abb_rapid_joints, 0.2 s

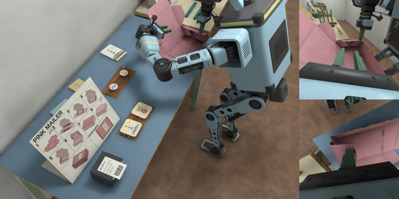R joints 124 34 -100 128 -89 73 -86, 365 -78 925, 1 14 -99, 0 99 14, 0. L joints 91 46 -64 89 -39 71 -83, 504 119 1001, -24 -92 -31, -95 29 -11, 29. Torso joints 408. Base. Camera -254 1346 2041, 38 -52 -77, -81 -59 0
T_ROB_R: MoveAbsJ [124.5,34.0,-100.0,128.3,-89.2,73.4,-86.1], vmax, fine, tool0;
T_ROB_R: g_MoveTo 0.0;
T_ROB_L: MoveAbsJ [90.9,46.3,-64.4,88.5,-39.0,70.6,-83.3], vmax, fine, tool0;
T_ROB_L: g_MoveTo 29.1;
Set_torso [407.7];
Set_base [0.0,0.0,0.0];

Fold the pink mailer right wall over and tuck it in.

T_ROB_R: MoveAbsJ [124.4,33.9,-100.1,128.3,-89.3,73.5,-86.2], vmax, fine, tool0;
T_ROB_L: MoveAbsJ [91.0,45.1,-63.9,84.0,-35.2,71.5,-78.5], vmax, fine, tool0;
Set_base [-0.1,0.0,0.0];
